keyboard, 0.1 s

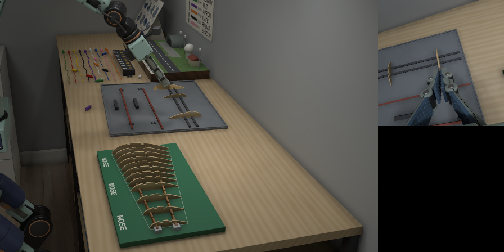R -67 530 1520, 55 83 15, 26 0 -97, 2. Base. Camera 1537, 1 42 91, 100 -3 0

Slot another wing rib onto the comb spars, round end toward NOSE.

> r2 s24 x2
